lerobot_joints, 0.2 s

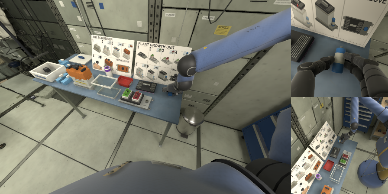R joints 116 39 -128 141 -67 -38 -81, 640 -211 32, 58 -3 -82, -5 -100 -1, 24, tips 0 -26 176, 15 20 177, -15 22 179. Torso joints 581. Camera 132 -7 576, 64 -1 -77, -2 -100 0
{"j1.pos": 115.9, "j2.pos": 39.3, "j3.pos": -128.0, "j4.pos": 140.9, "j5.pos": -66.8, "j6.pos": -37.9, "j7.pos": -80.9, "grip.pos": 16, "thumb_x.pos": 0.0, "thumb_y.pos": -25.6, "thumb_z.pos": 176.4, "index_x.pos": 15.2, "index_y.pos": 20.0, "index_z.pos": 177.1, "middle_x.pos": -15.2, "middle_y.pos": 22.2, "middle_z.pos": 178.5, "t1.pos": 580.6}

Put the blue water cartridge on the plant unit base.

{"j1.pos": 116.8, "j2.pos": 42.9, "j3.pos": -125.8, "j4.pos": 140.6, "j5.pos": -64.1, "j6.pos": -32.6, "j7.pos": -81.6, "grip.pos": 6, "thumb_x.pos": 0.0, "thumb_y.pos": 1.9, "thumb_z.pos": 164.4, "index_x.pos": 15.2, "index_y.pos": 1.7, "index_z.pos": 169.4, "middle_x.pos": -15.2, "middle_y.pos": -4.8, "middle_z.pos": 167.5, "t1.pos": 580.6}
